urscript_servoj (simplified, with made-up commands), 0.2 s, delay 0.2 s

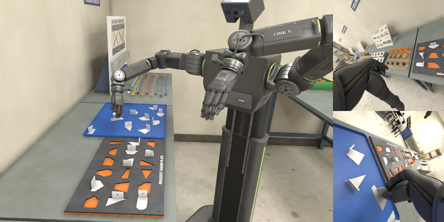R joints 98 115 -114 101 120 -58 -94, 305 -520 85, 19 -13 -97, 47 88 -3, 0, tips 13 35 104, 20 46 105, 6 46 105, -8 34 48, -18 34 44. L joints 141 40 -121 125 87 -67 82, 459 116 324, 0 0 -100, -100 0 0, 81, tips 13 10 103, 18 -89 104, 3 -90 105, -11 -90 102, -24 -88 86. Torso joints 760. Base. Camera 1067 445 571, -72 -60 -35, -65 76 4
right: servoj([1.7094, 2.0048, -1.9819, 1.7664, 2.0988, -1.0074, -1.6483])
right: rq_move(255)
right: set_thumb([0.013, 0.035, 0.104])
right: set_index([0.020, 0.046, 0.105])
right: set_middle([0.006, 0.046, 0.105])
right: set_ring([-0.008, 0.034, 0.048])
right: set_little([-0.018, 0.034, 0.044])
left: servoj([2.4655, 0.7041, -2.1039, 2.1765, 1.5193, -1.1617, 1.4350])
left: rq_move(0)
left: set_thumb([0.013, 0.010, 0.103])
left: set_index([0.018, -0.089, 0.104])
left: set_middle([0.003, -0.090, 0.105])
left: set_ring([-0.011, -0.090, 0.102])
left: set_little([-0.024, -0.088, 0.086])
set_torso([0.760])
set_base([0.000, 0.000, 0.0000])

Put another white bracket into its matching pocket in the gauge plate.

right: servoj([1.7083, 1.6800, -2.0259, 1.7992, 2.1273, -0.9750, -1.6684])
right: set_thumb([0.015, 0.048, 0.099])
right: set_index([0.018, 0.040, 0.103])
right: set_middle([0.005, 0.039, 0.102])
right: set_ring([-0.008, 0.035, 0.048])
left: servoj([2.4662, 0.7052, -2.1036, 2.1779, 1.5197, -1.1618, 1.4353])
set_base([0.000, 0.000, -0.0002])
